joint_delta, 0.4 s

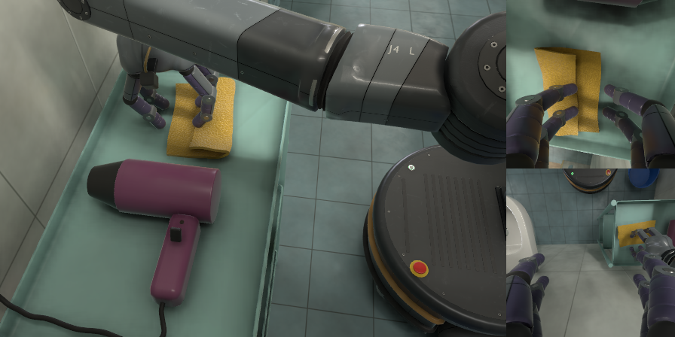R joints 109 13 -94 66 107 -98 -37, 731 -10 1101, 0 0 -100, 0 100 0, 151, tips 22 -87 176, 22 87 176, -22 87 176, -22 -87 176. L joints 70 31 -64 55 -110 96 26, 736 212 825, -8 -1 -100, 99 12 -8, 44, tips 22 31 176, 22 -32 176, -22 -31 176, -22 32 176. Torso joints 571. Camera 538 698 1356, 9 -58 -81, -99 -15 -1

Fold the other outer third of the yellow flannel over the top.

R500499500499500500500500 L497502500504501499501493t500497499i500504499m500504499r500496500
